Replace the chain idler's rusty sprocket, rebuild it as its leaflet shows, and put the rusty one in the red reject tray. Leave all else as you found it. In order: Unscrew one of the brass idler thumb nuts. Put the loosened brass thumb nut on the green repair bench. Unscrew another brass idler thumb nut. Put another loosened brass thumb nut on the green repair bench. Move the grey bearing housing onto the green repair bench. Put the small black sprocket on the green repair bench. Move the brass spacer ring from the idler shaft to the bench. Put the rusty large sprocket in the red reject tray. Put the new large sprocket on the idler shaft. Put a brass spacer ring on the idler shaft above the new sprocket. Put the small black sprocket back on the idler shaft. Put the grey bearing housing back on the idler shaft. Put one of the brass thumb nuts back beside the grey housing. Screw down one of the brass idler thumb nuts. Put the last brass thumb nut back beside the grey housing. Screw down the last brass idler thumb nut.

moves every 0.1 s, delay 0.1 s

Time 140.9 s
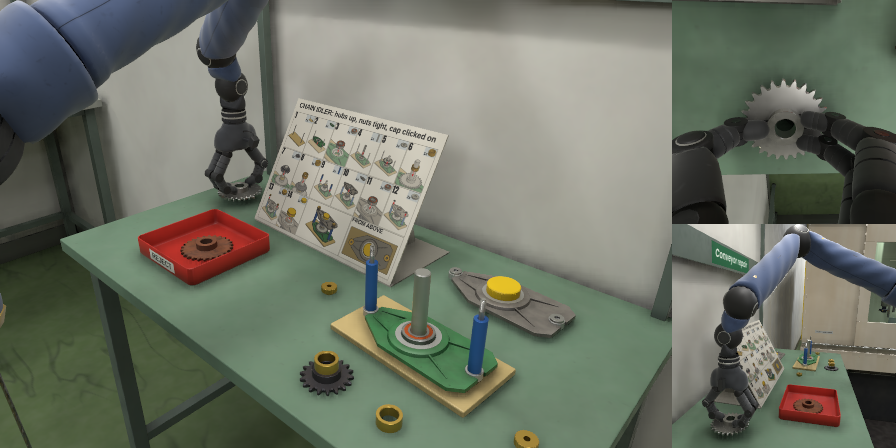C526 R439632580500600500426500433033t500471658i515528661m485526660e476485493

R510449481
R512450480
R512449480
R510450480e515488472
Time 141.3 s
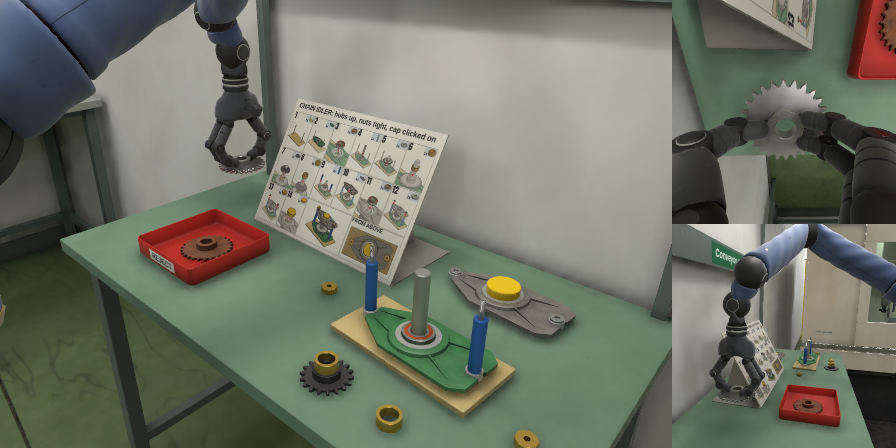C526 R443611572500600501426500433033t500471658i515528661m485526660e481474480

R510453477e520498472
R515464473e520499471
R519477469
R523488462e518496466
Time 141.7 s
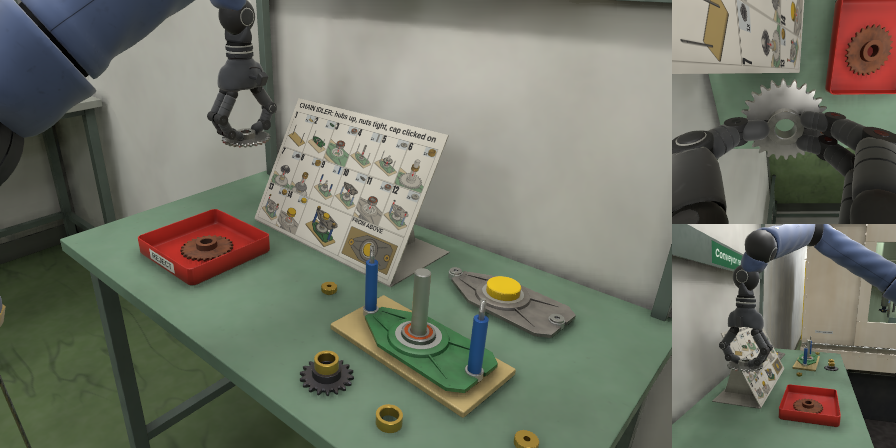C526 R449593562500600501426501433033t500471658i515528661m485526660e490469465

R525494456e521499461
R526497453
R527499453
R526499454i500488494
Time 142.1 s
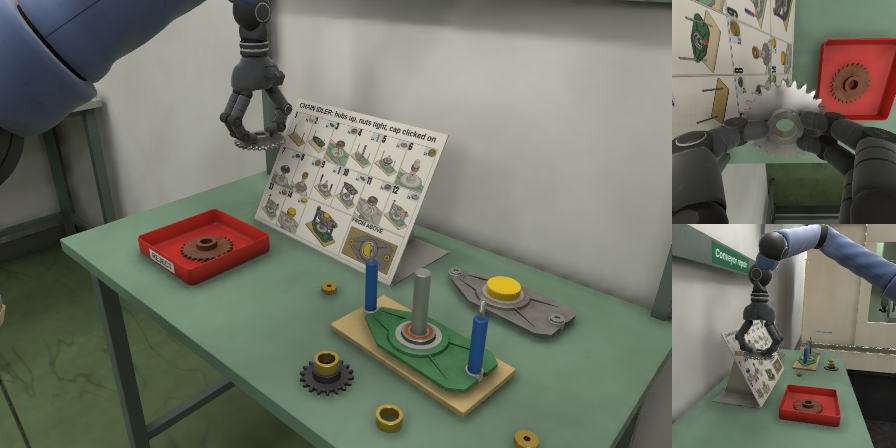C526 R460590544500600501426500433033t500471658i515528661m485526660e500469446

R526498454
R527498454
R528498454e525528454
R527497456
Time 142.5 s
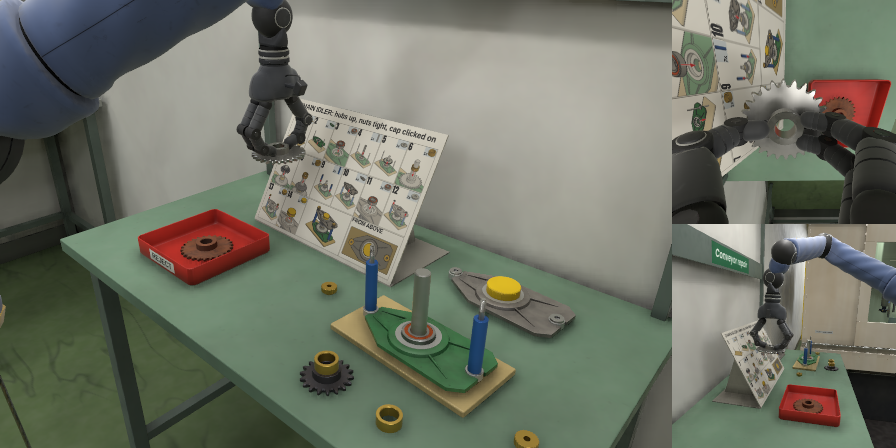C526 R472591525499600501426500433033t500471658i515528661m485526660e511477425

R525497459
R521497466
R516497473
R513497477e507516478
